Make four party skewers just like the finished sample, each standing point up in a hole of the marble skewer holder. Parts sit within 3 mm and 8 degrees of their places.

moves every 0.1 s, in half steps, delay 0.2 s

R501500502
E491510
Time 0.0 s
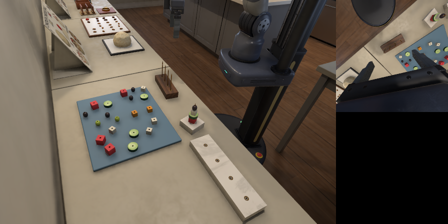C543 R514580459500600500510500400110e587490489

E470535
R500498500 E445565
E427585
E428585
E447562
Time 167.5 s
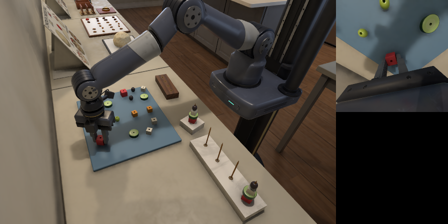C543 R452644368500600500599500487026e517545403

hold
hold
R500498500
hold
hold
hold
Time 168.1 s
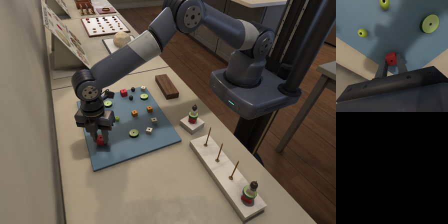C543 R452644368500600500599500487026e517545403

hold
R501484502
R501468502
R504456501
R508450500
R526452494500502500500
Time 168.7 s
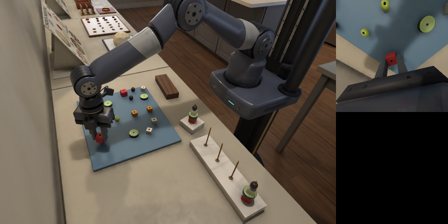C543 R452638368500600500599500487026e519541404

R542462490500506500500
R557472485500508500500
R566478481500510500500
R573480479500512500500
R577480478500514500500
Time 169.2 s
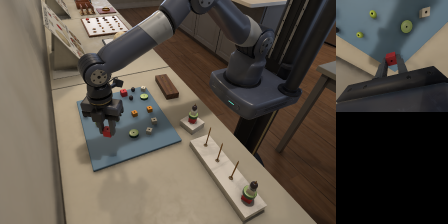C543 R464629364500600500598500482026e527529403

R582482477500514500500
R586482476500514498500
R584482475500514498500
R585480473500514500500
R589480474498516500500
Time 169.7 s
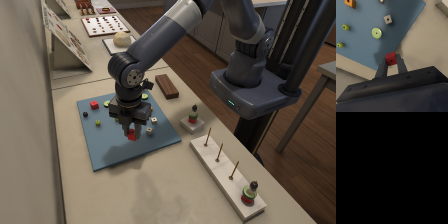C543 R486625357500600500595500469026e540517401

R588478476499516498500
R588476476500516498500
R589474474500514500500
R589474472500514500500
R585476473500516500500
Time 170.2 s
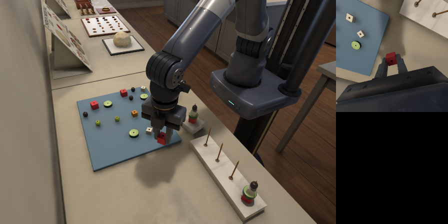C543 R513618348500600500589500454026e554508400

R582478475500516498500
R582480477499514498500
R580480476498512500500
R577482478500510500500
R576484477500506498500
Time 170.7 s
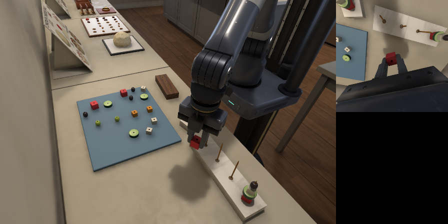C543 R533613341500600500582500443026e567503400

R571484478
R567488479
R560494482
R551504486
R544512488
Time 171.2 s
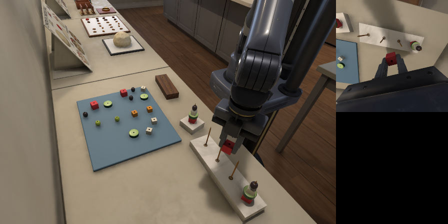C543 R552610335500600500581500441026e575501399

R526522494
R506526499
R498518501
hold
hold
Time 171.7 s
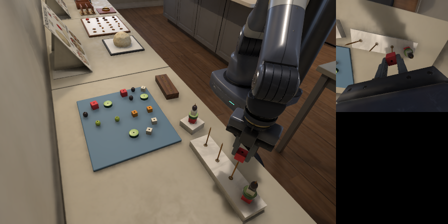C543 R558615333500600500581500441026e577503395

hold
R500502500
R500506500
R500508500
R501506502
R501504502
